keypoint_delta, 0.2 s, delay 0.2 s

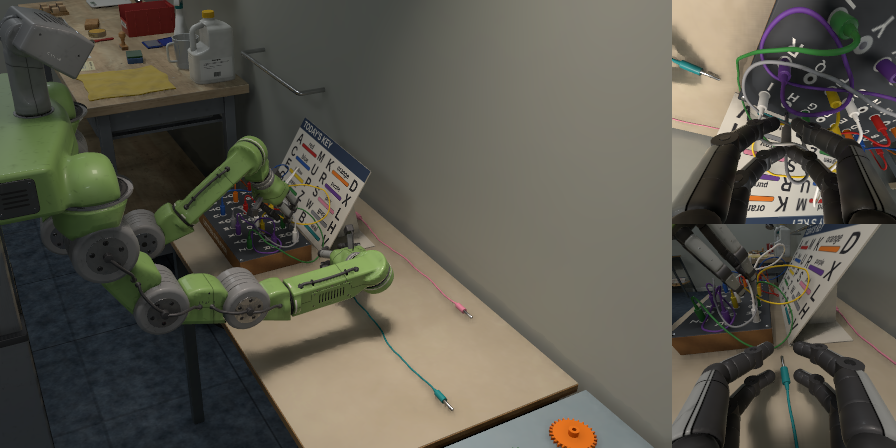R 7 976 1580, -32 37 87, 94 0 35, 20, tips 18 -18 147, 18 18 147, -18 19 147, -18 -18 147. L -125 925 1706, 29 84 46, -84 0 54, 11, tips 18 15 147, 18 -12 147, -18 -5 147, -18 12 147. Base. Camera 1051, 0 49 87, 100 -1 0

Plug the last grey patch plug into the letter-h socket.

R500500500t500500500i500500500m500501500r500500500 L500510499505500499497500504t500500500i500501500m500511495r500488495 B500500500
